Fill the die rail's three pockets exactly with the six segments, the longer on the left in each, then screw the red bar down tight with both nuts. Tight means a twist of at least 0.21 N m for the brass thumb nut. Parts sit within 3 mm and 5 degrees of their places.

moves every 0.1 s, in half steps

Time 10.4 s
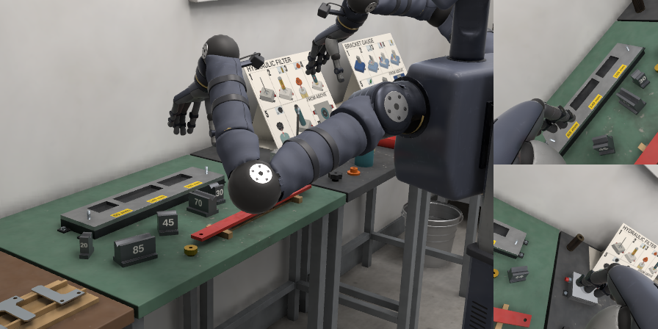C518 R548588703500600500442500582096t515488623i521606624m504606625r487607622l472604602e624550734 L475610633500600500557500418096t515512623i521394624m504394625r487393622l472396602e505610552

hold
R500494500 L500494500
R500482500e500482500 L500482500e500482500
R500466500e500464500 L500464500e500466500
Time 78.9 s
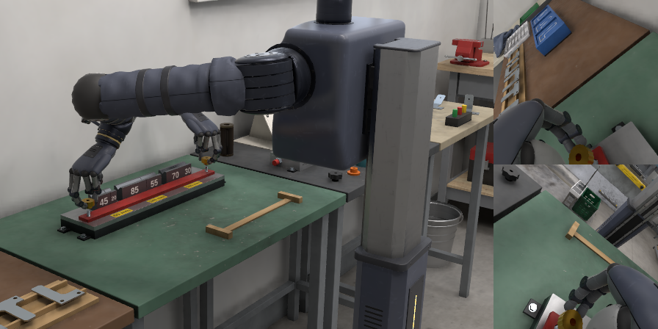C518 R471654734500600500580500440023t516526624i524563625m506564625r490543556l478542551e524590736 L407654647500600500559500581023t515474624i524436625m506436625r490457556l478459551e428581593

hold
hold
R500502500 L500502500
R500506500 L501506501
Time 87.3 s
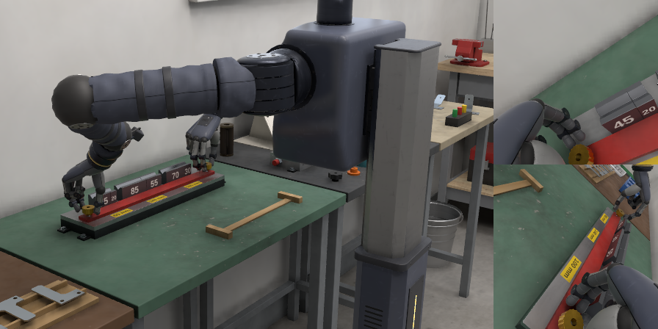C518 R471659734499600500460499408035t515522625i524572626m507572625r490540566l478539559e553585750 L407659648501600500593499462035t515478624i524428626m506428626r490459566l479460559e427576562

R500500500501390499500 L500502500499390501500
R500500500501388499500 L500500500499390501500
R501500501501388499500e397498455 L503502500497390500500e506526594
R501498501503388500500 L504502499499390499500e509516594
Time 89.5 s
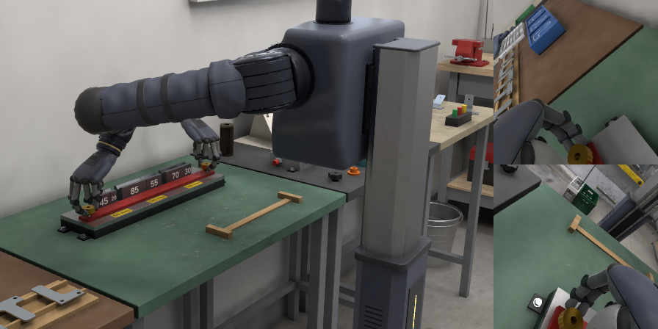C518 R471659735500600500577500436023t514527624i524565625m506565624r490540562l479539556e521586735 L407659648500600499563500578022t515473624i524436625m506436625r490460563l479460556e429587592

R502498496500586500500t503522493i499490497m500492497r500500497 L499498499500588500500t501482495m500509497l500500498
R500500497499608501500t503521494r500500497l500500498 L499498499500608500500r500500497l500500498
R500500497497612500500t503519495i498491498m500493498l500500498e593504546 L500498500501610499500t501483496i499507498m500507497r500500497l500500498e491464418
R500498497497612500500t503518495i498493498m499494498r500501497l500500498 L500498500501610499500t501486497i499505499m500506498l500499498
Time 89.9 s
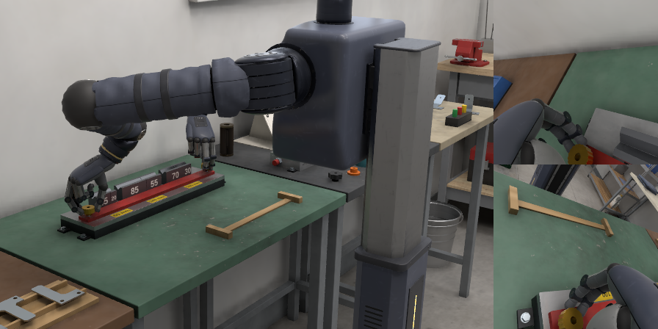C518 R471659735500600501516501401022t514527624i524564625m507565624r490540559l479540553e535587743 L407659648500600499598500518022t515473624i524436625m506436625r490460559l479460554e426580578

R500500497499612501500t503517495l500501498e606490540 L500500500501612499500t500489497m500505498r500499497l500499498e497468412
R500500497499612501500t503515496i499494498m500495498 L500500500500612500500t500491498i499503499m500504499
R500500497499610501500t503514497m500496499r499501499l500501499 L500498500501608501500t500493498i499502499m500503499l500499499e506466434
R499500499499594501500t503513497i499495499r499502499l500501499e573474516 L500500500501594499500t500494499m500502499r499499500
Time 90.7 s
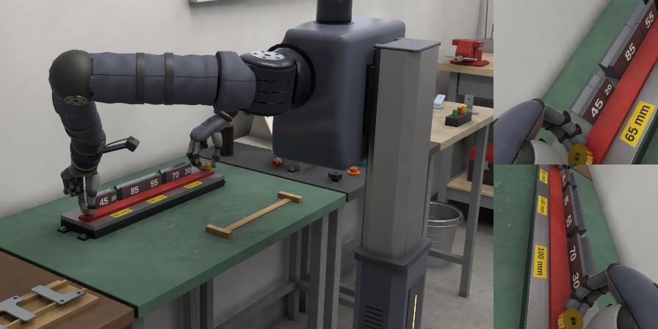C518 R471659735500600501408500461023t515527625i523565625m506565625r490542556l478542551e562574752 L408659648500600499540499408023t515473624i524435625m506435625r490458558l478459552e427564562

R499500499499528501500t502511497 L500498500501528499500e499466525
R499500499500526500500 L499498499500526500500t501488497i499506499m500507498r500499499l500499499e500484514
R500500497500526500500 L499498501500524500500t501486497
R500500497500526500500t503513497i499495499 L499498501500526500500r500500499
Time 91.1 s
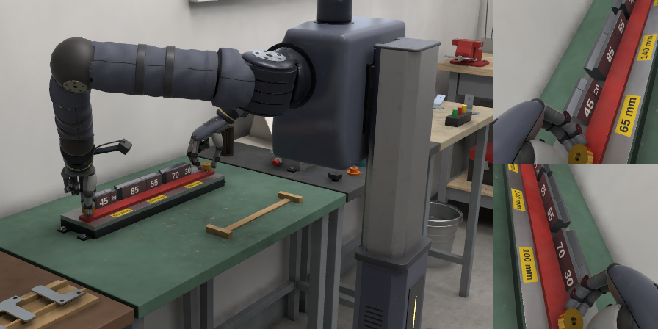C518 R471659735500600500402500481023t514527624i523565625m506565625r490543556l478542551e559567752 L408659648500600499521499402023t516474624i524436625m506436625r490457557l478458551e426561565

R500500497500526500500t503515496i499494498m500495498 L500498500500526500500t500487497m500505498
R499500499500526500500 L500500500501526501500t499489498i499504499m500504499
R499500499500532500500t504515496e508514500 L500500500500532500500t499493498i499503499m500503499e506556478
R500500497500550500500t504516496i500493498 L500500500500550500500t499494498i500502499m501502499r500500501l501501500e508576485
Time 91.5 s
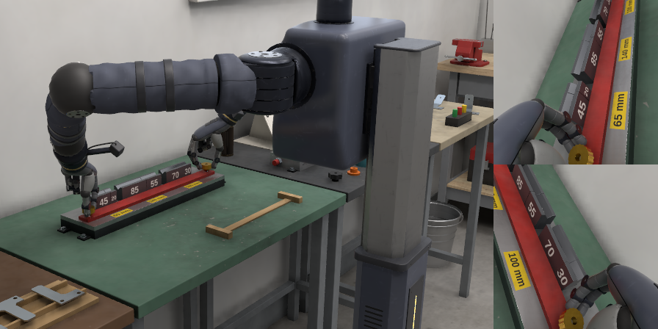C518 R471659735500600500400500502023t514528624i523565625m506566625r490543556l478542551e561569752 L408659648500600499500499400023t516474625i523436625m506436626r490457556l478458551e427572559

R499500499500566500500t504517496i499492498m500494498 L500500500500566500500t499495498i500501499m501501499r500501502l501501501e507582504
R499500499500578500500t504517495 L500500497501578499500t499495499i500501500r500501503l501501502
R497500500500592500500 L501500499501594499500t499491498i499503499m500503499
R499500501500606500500t504515496 L500500500500606500500t499486497i499507499m499507498r500500501
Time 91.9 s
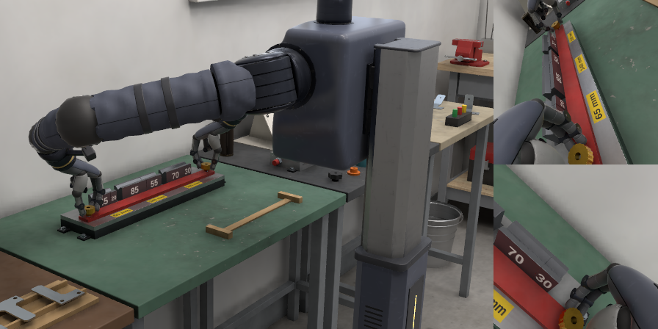C518 R471659735500600499417500556023t514528624i523565625m506566625r490543556l478542551e560578752 L408659648500600500446500416024t516474624i524435625m507435626r490458559l479459553e428586565

R499500501501612499500e421536481 L500500500500610500500t500482496i499509498m499509497r500500499l500500499e498512615
R499500501501612499500 L500500500500612500500t500483496r500499498
R499500501501612499500e412534468 L503500500499612501500t500485496i499507498m500507497r500499498l500499498
R500500500501612499500t504514496i499494498m500495498 L503500500499612501500t500489497i499505498m500506498r500499498e521492624
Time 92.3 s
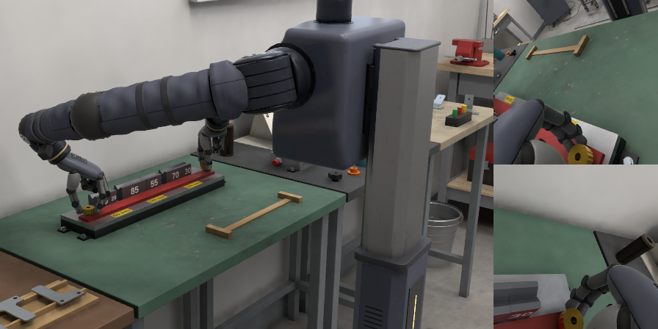C518 R471659735499600499485500599023t514527624i523565625m506565624r490543556l478542551e543586746 L408659648500600501402500483022t515473624i524436625m506436625r490457557l478459552e429588589

R500500500500612497500 L500500500499612501500t499492498i499503499m500504499
R500498500500602497500e436530461 L500500500497602503500t499493498i500502499m500502499
R501498499500572497500t504515496 L500500500497574503500r500501501l500501501
R501498499499542499500t503517495i499492498m500494498 L500500500497544503500r500501502l501501502
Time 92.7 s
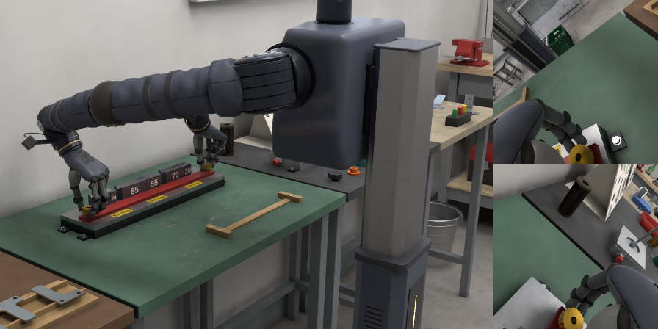C518 R471659735499600500552500585023t515528624i523566625m506565624r490543556l478542551e530592739 L408659648501600501414500551024t516474624i524436625m506436625r490457556l478458551e433587606

R501498501500520500500t503518495i499491498m500493498 L500498500497520503500t499490498i499504499m500504499
Rm500493497 Lt499485496i499506498m500506498r499500500
Lt500483496i499507499m500507498l500499499
Rt503517496i499492498 L500500500499500501500m500506498r500499498
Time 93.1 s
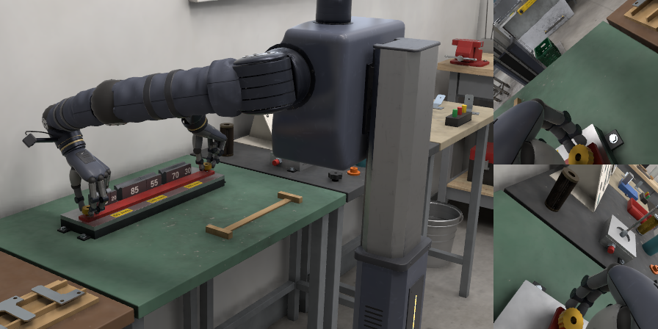C518 R471659735499600500559500581023t515528624i523565625m506565624r490543556l478542551e529593738 L408659647501600500418501558023t516474624i524436625m506436625r490458558l479459553e434587608

Rt503516496m500494498 Lt499485497i499506499
Rt503515496i499493498 Lt499487497i499505498m500505498l500500499
Rt502510498i499495499m500497499 Lt499492498i499503499m500503499
Rt500502500i500499500m500499500 Lt500498500i500501500m500501500
R503500500500486500500t500499500i500501500m500501500 L503500500500486503500t500501500i500499500m500499500r500500501l500500501
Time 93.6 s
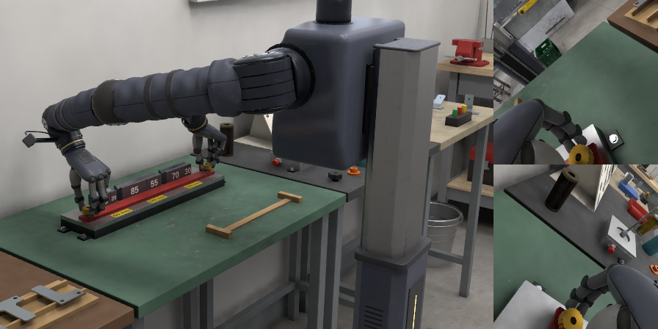C518 R471659735499600500559500581024t515527625i523565625m506565625r490543556l478542551e529593738 L408659648501600500418501558024t516475625i524436625m506436626r490457556l478458551e434587608

R501500501500444500500t500498500i500502500m500502500 L501500501500444503500t500502500i500498500m500497500e488500470
R501500501500406500500t500497500i500504500m500504500 L500500500499406501500t500503500i500496500m500496500
R501500499500392500500t499497500i500504500m500504500e564464539 L499500499499392501500t500504500i500493500m500493500r500501501e473502413
R501500499500390500500m500502500 L500500497500390500500r500501502l501501503
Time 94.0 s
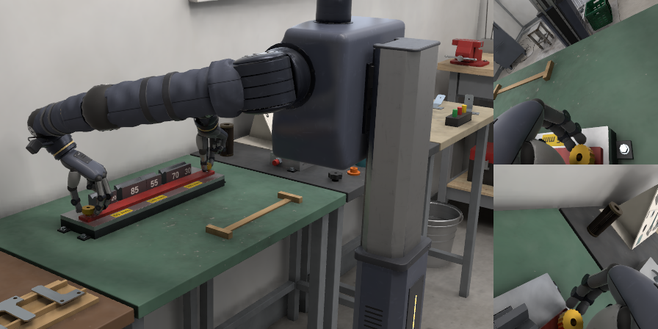C518 R471659735499600500505500600031t515523625i523569625m506569625r490543556l478542551e539587744 L408660648500600499400500504032t516478625i524431626m506432626r490457558l478458552e430587597

R500500497500388500500e580464535 L499498499501388501500t499500500i500497500r500503504l500501503e477494376
R500500497500388500500i500501500m500501500r500499504l500499501 L497498500501386501500r500502504l501502505
R501498499500388500500l500498505 L499498499501388501500r500502504
R501500499499392501500r500498507l500499504e574466518 L499500499501392501500r500500502l501501503e502480394
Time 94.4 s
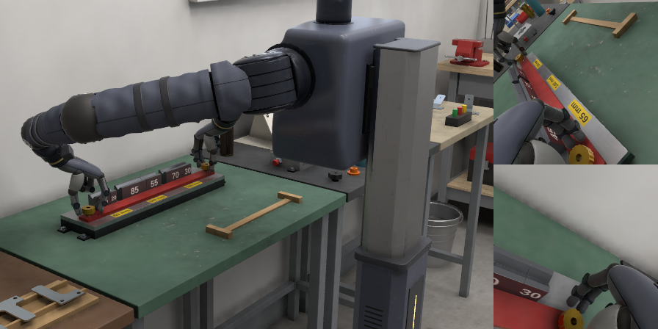C518 R471659735501600500430500571034t514522625i523571625m506570625r490542559l478540552e556581751 L408659648500600499430499429035t515479625i524428626m506428626r490460562l479461557e427586571

R501500499499402501500i500501500m500501501l501499506 L500500500503402500500r500500502
R501500499499412501500t501500500r500499504 L499500499501412501500r500500502l500500502e503460439
R500500500499428501500l501499504 L494498500501426501500r500500502
R496500504499448501500r500500502l500500502 L490500501501444501500r500500502e499460484
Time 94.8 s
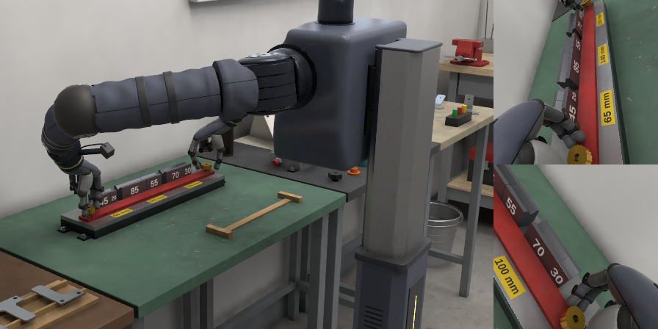C518 R471659734500600500401500513035t515522625i523572625m506572626r490540564l479539558e563573752 L408659648500600499487499401035t515478625i524428626m507429626r490460565l479461559e428578558

R496500501499460501500 L497504503500460500500e499464496
R499500499499466501500 L500500500500464500500
R503498500500466500500 L503500500500466500500e494458514
R501498501500466500500 L501498499500466500500
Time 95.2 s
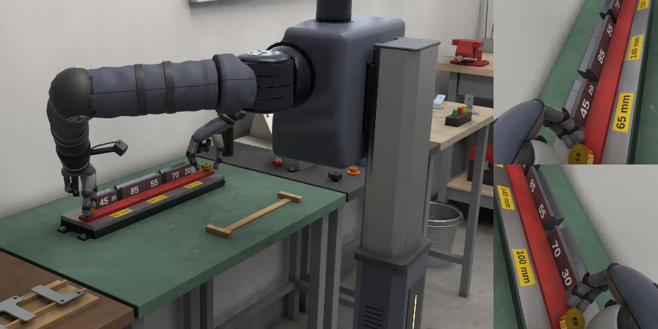C518 R471659734500600500401500485035t515522625i523572625m506571626r490540566l478539559e559566752 L408659648500600499516499401035t515478625i524428626m506428626r490460566l479461559e427570558

R497500503500466500500e506520500 L501500499500464500500e497462517
R497502500500460500500 L503500500500460500500
R501500499500454500500e520562501 L501500501500456500500e500508494
R501498499500452500500e510538499 L499500499500452500500e503538483
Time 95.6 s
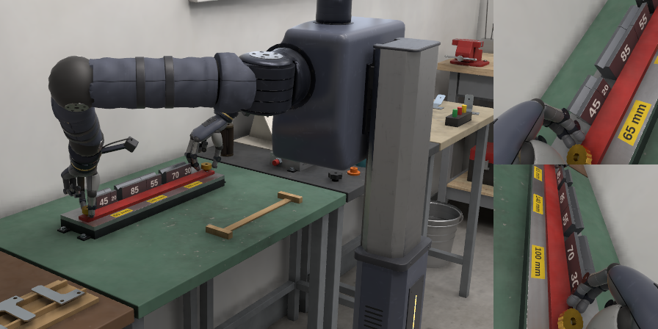C518 R470659735500600500409500458035t515522625i523572625m506571626r490541566l478539559e561574752 L408660648501600499544499410035t515478625i524428626m506428626r490460566l479461559e427567559

R501500499500452500500e500554494 L497498500500452500500
R499498499500440500500e490566490 L497502497500440500500
R501502499500416500500m500503500 L499500501501416501500
R500504497500396500500 L499502501499396501500
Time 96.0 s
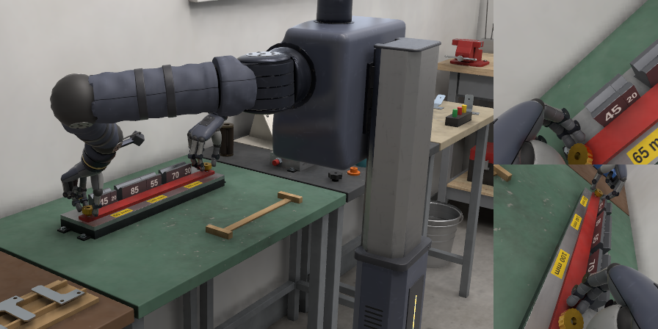C518 R471659734500600500439500421034t515522625i523572625m506571625r490541566l478539559e557585750 L408659648501600500580499440035t515478625i524428626m506428626r490460566l479461560e427576560

R499500499500388500500 L497500500499390501500e494534575
R500500500501388499500 L499502499500388500500
R500500500501388499500e392500459 L500500500500388500500e502530592
R500500500501388499500e395488453 L503500500497388500500
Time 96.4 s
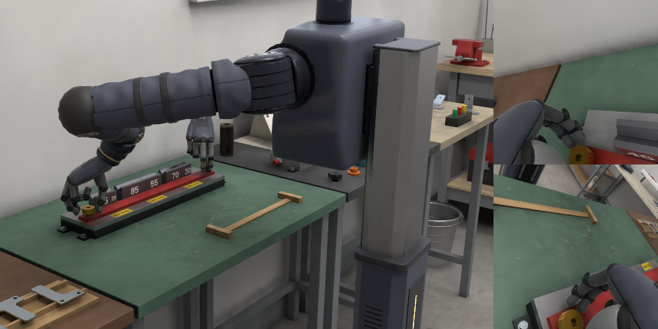C518 R471659734499600499517499401035t515522625i523572625m506572625r490541566l478539559e536588743 L407659648500600501598500519035t515478625i524428626m506428626r490460566l479461559e427583576

R500498500503388500500 L504500499497390500500
R501498501504402499500 L504502499499404499500
R501498501503434497500e457488475 L504502499499434499500
R500498503503464497500 L503500500499464499500
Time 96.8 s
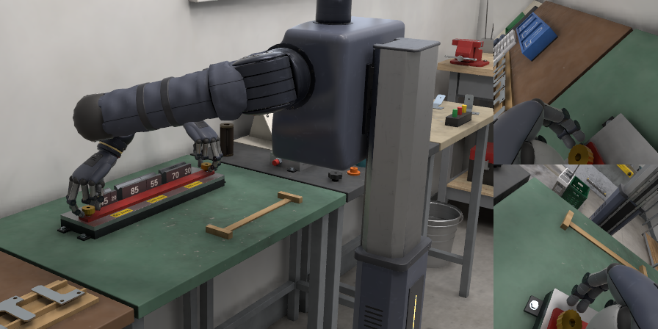C518 R471659734499600499575500434035t515522625i523572625m506572625r490541566l478539559e522586736 L407659647500600500564500577035t515478625i524428626m506428626r490460566l479461559e429590590

R501500501504484499500 L501498501499486499500
R501500501 L503500500
hold
R500500500500500500500 L500500500500500500500
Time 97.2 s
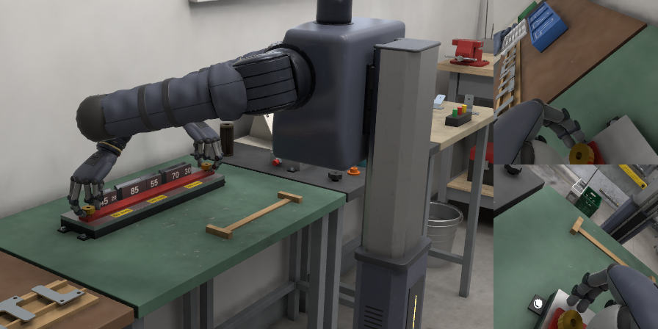C518 R471659734500600500580500440035t515522625i523572625m506572625r490541566l478539559e521585735 L408659647500600500559500580035t515478625i524428626m506428626r490460566l479461559e430591591

R499500499t500507500i500495500m500495500 Lt500494500i500506500m500506500
hold
R499500499500502500500i500495500m500495500 L500500500500502500500t500494500i500506500m500506500
R500500500t500505499i500499500m500499500 Lt501493498i499503499m500502499r500500499
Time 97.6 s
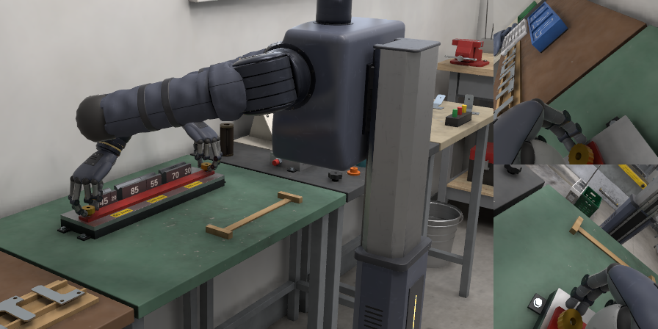C518 R471659734500600500579500439027t516525625i523567625m506567625r490541566l478539559e521585735 L408659648500600500560500580026t515474625i524434626m506434626r490460566l479461559e430591591

R501500499500502500500t500511497i500497499m500497499r500500499l501500499 L499500499t501487496i499505498m500504497r500500497l500500497
Rt501517495i499495498m500495498r500500497l501500497 L499500499500502500500t501487496l501500497
Lt501486496i499505498m500505498r500500497
R501498499500502500500t501517495i499495499r500500497 Lt502481495i499508498m500507498r500500497l501499498
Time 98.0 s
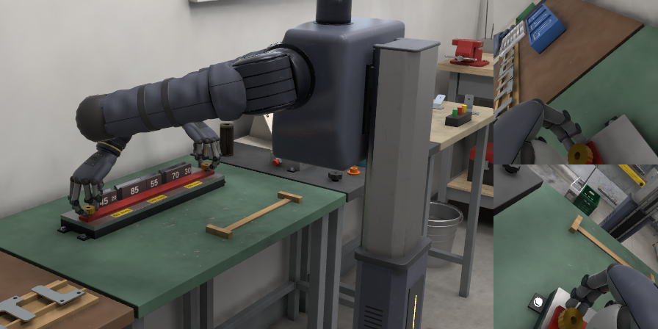C518 R471659735499600500579501438023t515527624i523566625m506566625r490540563l479539557e521585735 L408659648501600500561500580023t515472624i523434625m506434624r490460563l479461557e430591591

R503498497500522500500t502519494i500493498m500495497r500500497l501500498 L499498499500522500500t502477493i499510497m500509497r500500497l500500498e495486489
R503498497500564500500l501500498 L499498499500564500500t502476492i499511497m499510496r500500497l500500498
R503500497500598500500i499493498r500500497l500500498 L497498497501598501500t502478493m499509497r500500497l500500498e483468433
R502498496499610499500m500494498l500500498 L497498497501610501500t503480494i499508498m500508497l500499498
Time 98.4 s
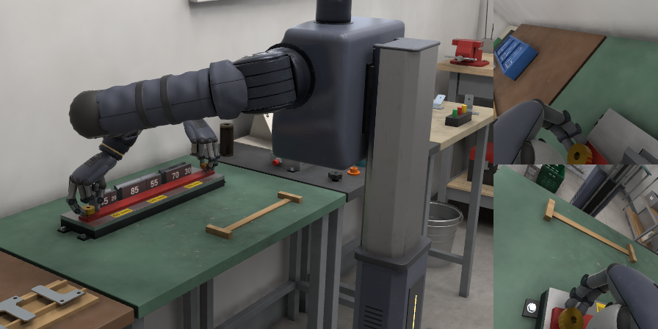C518 R471660735499600501547501412023t514528624i524565625m506566624r490540560l479539555e528586739 L407660648500600500587500549022t514472624i524435625m506435624r491460560l479460554e428586584

R500498497497612500500t503521493r500501497l500500498e596500547 L499498499500612500500t503481494m500507498r500499498l500499498e491464415
R500498497499612501500t504522493i499492498m499493498l500501498 L497498500500612500500t502483495i499506498m500505498l500499498
R500498497499612501500r500501498 L497498500503612500500t502485495r499499499e502470412
R500498497499612501500r500501498l500501499 L497498500503612500500t501486496i499505499m500504499r499499499l500499499
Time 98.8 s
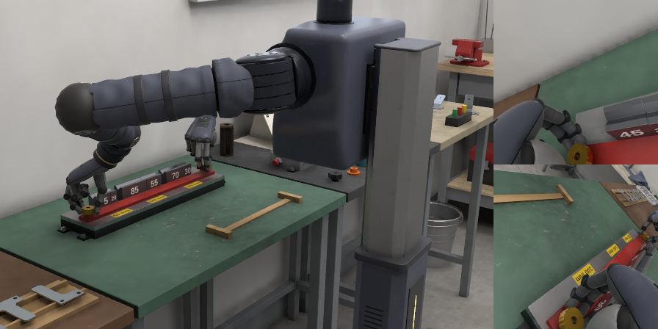C518 R471660735500600501467501406022t514528624i524566625m506566624r490541558l479540552e548586748 L408660648500600499595499469023t515473624i523435625m506435624r490459558l478459552e427580565

R499498496499604501500e587476522 L500498500503604500500l500499499e507466444
R499498496499588501500t503520494i499492498m500494498r499501499l500501499e559462516 L500498500501588499500t501482495i499507498m500505498r500499499
R497498497499574501500e532450511 L500500500501574499500i499508498m500506498r500498499
R497498497500566503500t504518494i499493498r500501499e513444507 L501500501501566499500t501482495i499509498m500508498
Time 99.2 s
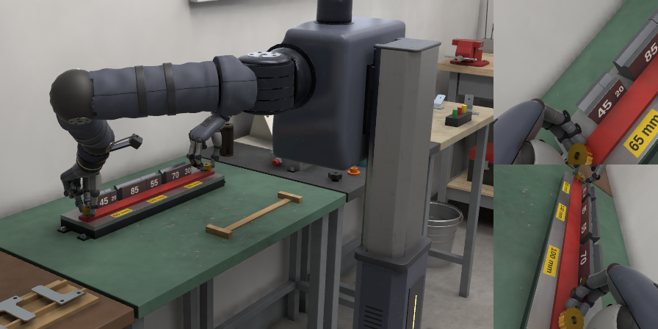C518 R471660735501600500416501446022t514528624i524565625m505565624r490542556l478541551e561579752 L408660648501600499555499416022t515472624i523434625m506435625r490458556l478458551e427572558

R497498497500554503500m501495498e498444504 L499498501503552500500e497458520
R499498499499542501500t504517495i498494498e494470503 L499498501503542500500e497476514
R499498499499538501500e489464500 L499500501500536500500t502483496i499507498m500506498e501498504
R499498496500536500500t503518495 L499500501500536500500t501485496i500506498m500505498
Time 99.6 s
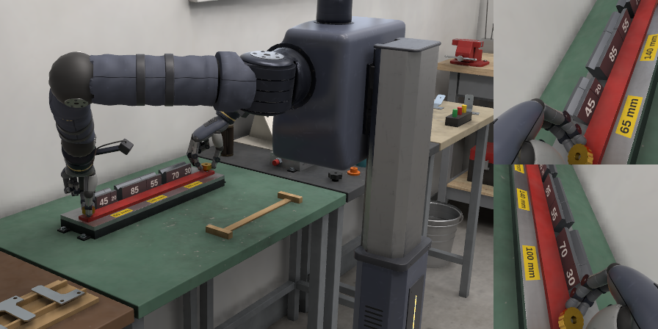C518 R471660735500600500402500478023t515528624i523566625m506566624r490543556l478541551e561569752 L408660648500600499524499403022t515473624i523435625m506436625r490457556l478458551e427566561

R499498496500536500500t503519494i499492498e492486500 L499500501500536500500t501487497i500504499m500503499e503546480
R497498497500538500500t503521494i499491498m499493498 L500500500500540500500t500489497i500503499m501502499
R497500497500552500500 L500500500500552500500t500490497m501501499e509572486
R499500499500566500500t505521494 L501500501500566500500t499491498i499503499e508578503
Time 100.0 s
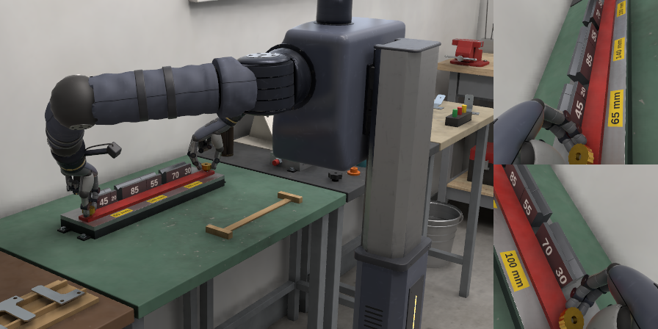C518 R471660735501600500400501509022t514528624i523566625m506566624r490543556l478541551e562571752 L407660648499600499492499400023t515474624i524435625m506435625r490457556l478458551e428578557

R497498500500576503500t505520494 L500500500500576497500t499490497m500502499
R497500500501590501500t505518495i499492498m501494498 L500500500500590497500t500486497i499505499m499504499
R497500500500604500500t504516495 L501500501500604500500t500483495i499507498m499506498
R497498500500612500500t503515495i499493498m500495498e426536482 L503500500500612500500t500481495i499509498m500507498
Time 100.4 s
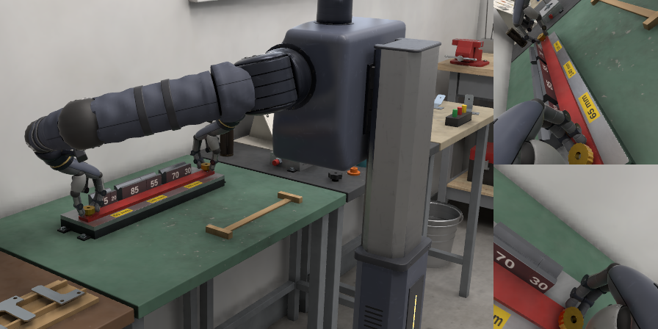C518 R471660735500600499427501568023t516528624i524566625m506566624r490543556l478541551e557581751 L407660648499600500433499426023t515473624i524434625m506435625r490457556l478458551e428588569

R497498500501612501500t502514496m500496499 L503500500499612499500t500482495
R497500503501612501500i499494498e410530469 L503500500497612497500t500483495i499508498m500506498
R499498501500612500500i499494498 L503500500497612500500t500485496i499507498e520492626
R499498501501612499500t503516495i499494498m500495498 L503500500497612500500t500487496i499506498m500505498
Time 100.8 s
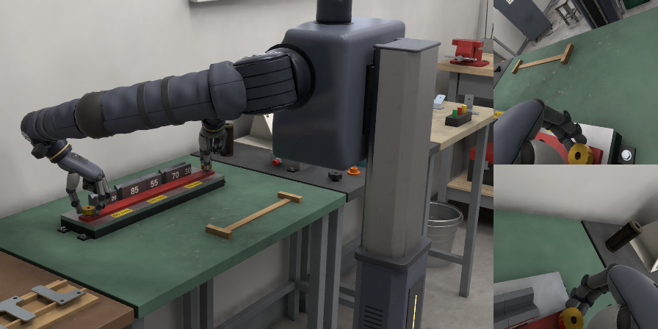C518 R471660734499600499501501600023t515528624i523566625m506566625r490543556l478541551e540587745 L407660648500600501400500499022t515472624i524435625m506435625r490457556l478458551e430588594

R500498503501606499500 L504500499497608500500t500488497m500504499
R501498501501580499500t504519495i499491498m500493498 L503498497497580500500i499505499
R501498501501550499500t504520494m500493498 L501498499496548501500t499487497
R501498501500524500500t504522494i499490498m500492498 L503498497496524501500i499506499m500505498
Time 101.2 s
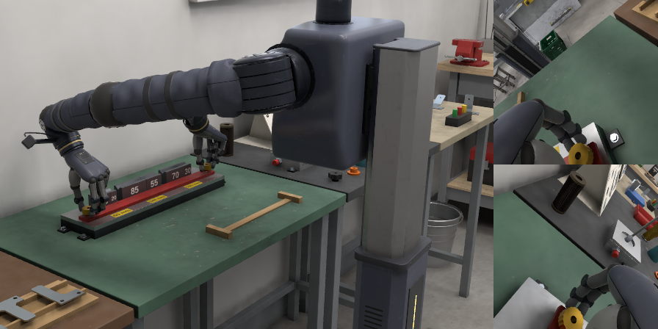C518 R471660734500600500556500583023t516528624i524566625m506566625r490543556l478541551e530594738 L407660648500600501416500555023t515473624i524434625m506435625r490457556l478458551e434587607

Rt503520494 Lt499488497
Rt503519495i498491498m500494498
Rt503516495i498493498m500495498 Lt500489498i499504499m500503499
Rt502511497i499496499m500497499 Lt500492498i500503499m500502499
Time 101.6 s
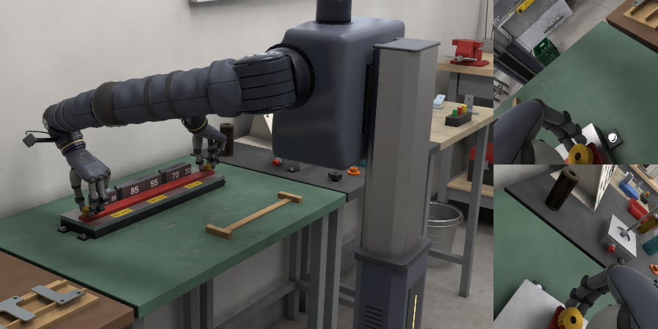C518 R471660734500600500559500581023t516528625i523566625m506565625r490543556l478541551e530594738 L408660648500600500419500558023t515473624i524435625m506435625r490457556l478458551e434587607

Rt501504499i500498499m500499499 Lt500497500i500501500m500501500
R501498501500492500500t500499500i501501500m500501500 L503500500500492500500t500501500i500499500m500499500
R501498501500454500500t500498500i500502500m500502500e521478519 L503500500500452500500t500502500i500498500m500498500e492500480
R501500501500412500500t500498500i500503500m500503500 L503500500500412500500t500503500i500496500m500496500
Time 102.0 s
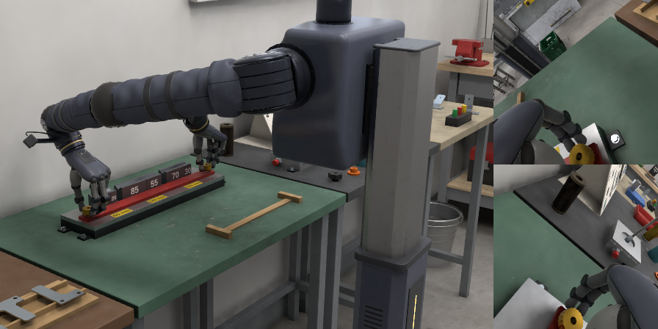C518 R471660735500600500547500588026t516525625i524567625m506566625r490543556l478541551e532592740 L408660648500600500411500545027t515476625i524434625m506434625r490457556l478458551e433587606

R500500500500392500500t500497500i500505500m500504500 L500500497500392500500t500503500i500495500m500495500
R501500499500388500500t499497499m500504500r500500503l500500503e572464539 L499498499500388500500t500503499m500496500r500501502l501502502e472502395
R500498497500388500500r500499503l500499503 L499498499500388500500t500501499r500502506l501503503
R500498497499388501500r500498507l501498506e584464531 L500498500503388500500m500499500r500501504l500501504
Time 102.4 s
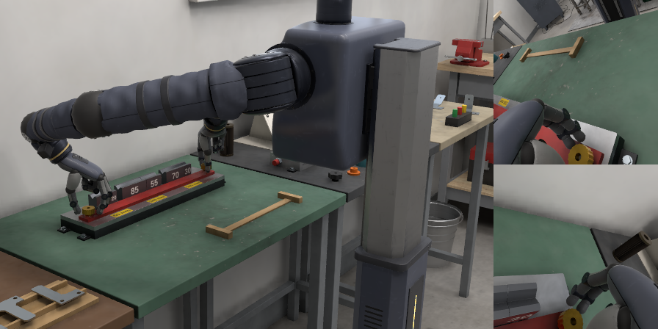C518 R471660735501600500468500595034t516522624i524571625m506571625r490542558l478541553e546585748 L408660648500600498406499467034t514479624i524429625m506429625r490458558l479460553e428588585

R501500499499388501500t499500500r500499504l500499504 L500498500503388500500r500501503l500501506e495490373
R501498499500390503500r500500504l500500503 L500496500503388500500r500500502
R501498499500398503500r500500502l500500502 L500498500503396500500l501501504
R501500499499406501500e534462507 L500498500501406501500r500500502e502456435
